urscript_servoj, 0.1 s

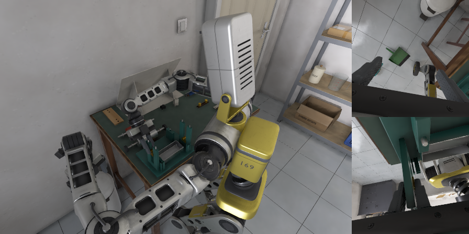R joints 94 -3 -97 71 138 -85 87, 314 125 127, -63 20 -75, -30 -95 0, 18. L joints 112 74 -105 106 -83 95 -149, 400 371 141, 0 0 -100, 0 -100 0, 110. Torso joints 338. Base. Camera -56 574 805, 37 -66 -65, -86 -50 2
servoj([1.6396, -0.0586, -1.6991, 1.2313, 2.4121, -1.4854, 1.5105]) # right
rq_move(213) # right
servoj([1.9550, 1.2935, -1.8302, 1.8465, -1.4412, 1.6494, -2.5968]) # left
rq_move(0) # left
set_torso([0.338])
set_base([0.000, 0.000, 0.0000])

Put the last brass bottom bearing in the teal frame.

servoj([1.5794, -0.0678, -1.7474, 1.2170, 2.3744, -1.4385, 1.4661]) # right
rq_move(255) # right
servoj([1.9530, 1.2941, -1.8358, 1.8477, -1.4438, 1.6422, -2.5970]) # left
set_torso([0.341])
set_base([0.000, 0.000, -0.0004])
